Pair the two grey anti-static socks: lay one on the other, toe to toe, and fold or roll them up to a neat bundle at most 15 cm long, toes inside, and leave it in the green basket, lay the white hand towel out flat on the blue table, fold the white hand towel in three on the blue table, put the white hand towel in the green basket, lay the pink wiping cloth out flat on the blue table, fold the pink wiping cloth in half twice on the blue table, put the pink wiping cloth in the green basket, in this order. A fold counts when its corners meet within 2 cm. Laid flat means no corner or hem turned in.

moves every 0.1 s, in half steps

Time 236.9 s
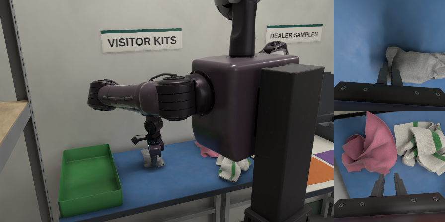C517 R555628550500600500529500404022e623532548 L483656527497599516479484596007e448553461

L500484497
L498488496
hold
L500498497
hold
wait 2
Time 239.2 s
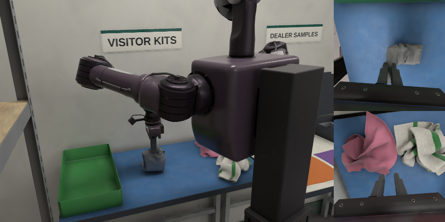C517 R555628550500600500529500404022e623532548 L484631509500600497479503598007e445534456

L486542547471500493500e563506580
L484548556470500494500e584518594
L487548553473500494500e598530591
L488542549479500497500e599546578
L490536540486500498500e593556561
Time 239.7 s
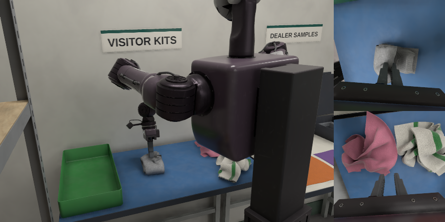C517 R555628550500600500529500404022e623532548 L480644524506595470480530593007e467540479

L493530529491500498500e581554545
L492524517494500500500e569548531
L495516514497500500506
L499506507
hold
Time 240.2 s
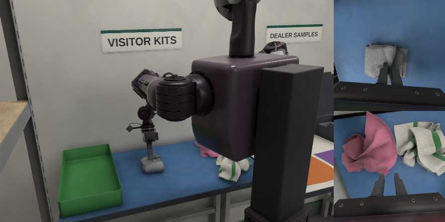C517 R555628550500600500529500404022e623532548 L479649530508593465481536591009e483550486

hold
L498498493500500500521
L498496496
L499494499
L500492503
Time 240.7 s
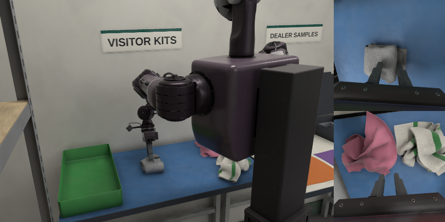C517 R554628550500600500529500404022e623532548 L479649531508593465481536591034e484550486

L499488507501500501500
L498480509506500503500e499482499
L496476504511498502500e464462489
L495470493519498504500e422450472
L499462486527500506521e399448450
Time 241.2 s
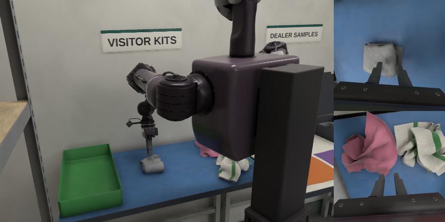C517 R555628550500600500529500404022e623532548 L478644533506596473479528594034e475542483

L503466476533502506500e387464431
L510480463537502507500e394486421
L512498451539500508500
L513512441541500508500
L516518439540500507500
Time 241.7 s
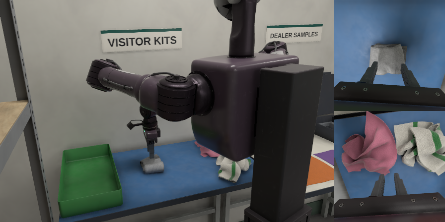C517 R555628550500600500529500404022e623532548 L480641523497600509479491597055e447537460

L513516447531500504500
L510510463521500503500
L505506483
hold
hold
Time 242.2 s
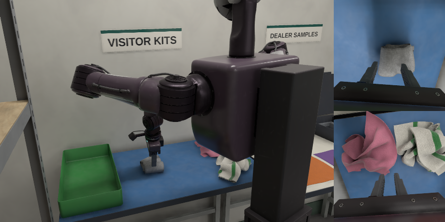C517 R554628550500600500529500404022e623532548 L482643515495597525479474594055e441539451

L500498497
L501506496500502500494
L504522498500504500500
L506536500500506500500
L508544500500506500500
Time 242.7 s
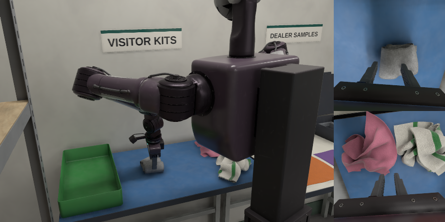C517 R555628550500600500529500404022e623532548 L483648515495597525482475595054e441542452

L506544500501504501500
L504532498e508516512
L503518500500502500494
L500506503
L499504501500500500494
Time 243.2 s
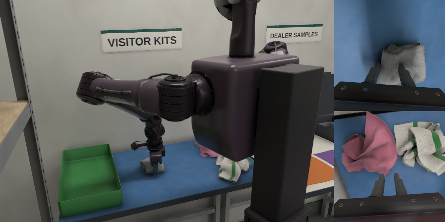C517 R555628550500600500529500404022e623532548 L484655516495597526484474595043e443546455

L499502504
L500504503499500499493
L499504504
L499504501499500499494
L499504501
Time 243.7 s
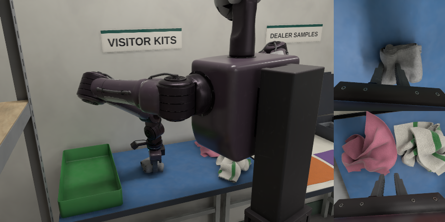C517 R555628550500600500529500404022e623532548 L484655518496596526484473595026e443546455

L499506501499500499492
L499506504
L497506503499500501493
L497506503
L499508504499500499492
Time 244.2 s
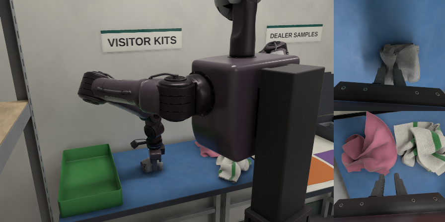C517 R555628550500600500529500404022e623532548 L483654520495596526484473595016e444546456

L499508504499500499500
L499508504
L499508504
L499508501500500500494
L499508499
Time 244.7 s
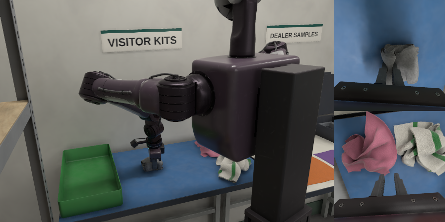C517 R555628550500600500529500404022e623532548 L483654521496596526484473595011e444546457

hold
L499504499
L499498499
L499490499
L500488497
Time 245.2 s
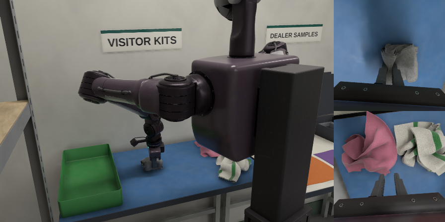C517 R554628550500600500529500404022e623532548 L483653522496596526484474595011e444545456

hold
hold
L500498497
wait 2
L499484501
L498462509501500501500
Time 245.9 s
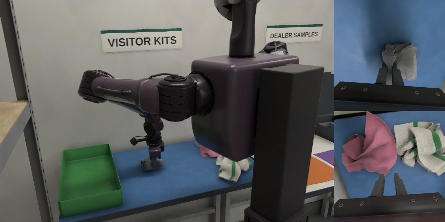C517 R554628550500600500529500404022e623532548 L483651522496596526484474595011e444544456

L494436516504500501500e500462497
L488414522507498501500
L473406521507494501500
L457408517507490501500
L441414514509488502500
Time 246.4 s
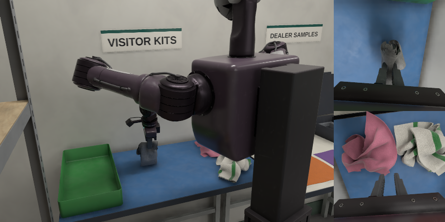C517 R555628550500600500529500404022e623532548 L477629527493595531480468593011e442533451

L433420511509486502500e487462458
L438432508507486501500
L451448506507488501500
L469468501504492501500
L487488499
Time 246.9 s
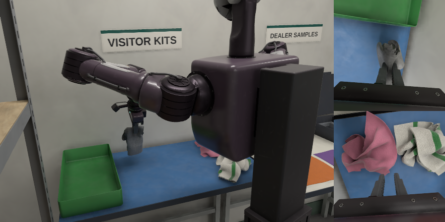C517 R554628550500600500529500404022e623532548 L462613530489593535471463588011e439526441

hold
hold
hold
hold
hold
